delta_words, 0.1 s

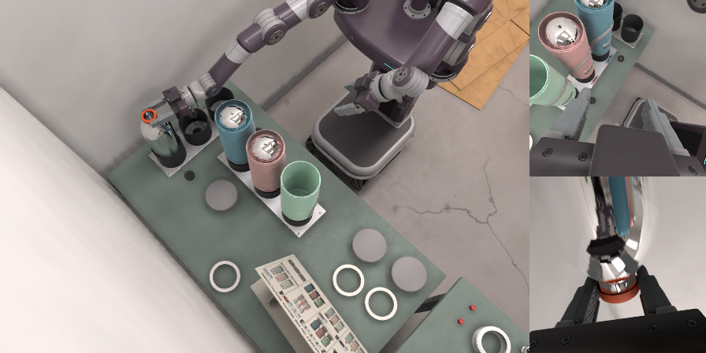R -425 1263 682, -86 1 -51, 51 -1 -86, 50. L 185 1080 627, -57 79 24, 40 0 92, 72. Base. Camera 1574, -4 94 35, 100 4 0

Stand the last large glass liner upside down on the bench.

R up 2 tipaway 0 close 10 L right 0 B500500500
